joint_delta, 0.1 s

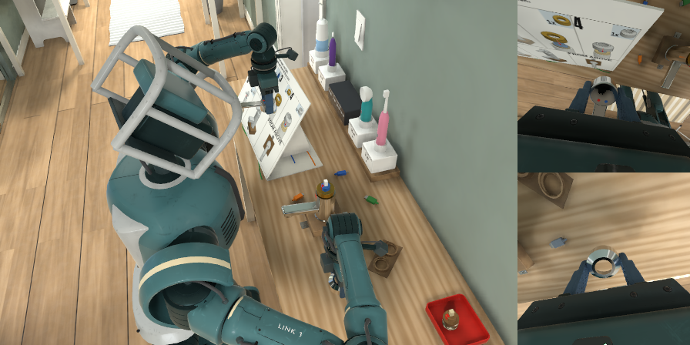R joints 86 37 -96 120 -97 84 -100, 363 -107 86, 0 0 -100, 5 -100 0, 54. L joints -20 87 48 126 106 -114 41, 288 388 263, -1 0 -100, 6 -100 0, 44. Torso joints 433. Base. Camera 163 -657 1062, 5 70 -71, 98 -16 -9

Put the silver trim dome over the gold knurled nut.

R525469526489540527515490 L500500500500500500500490 B500500500
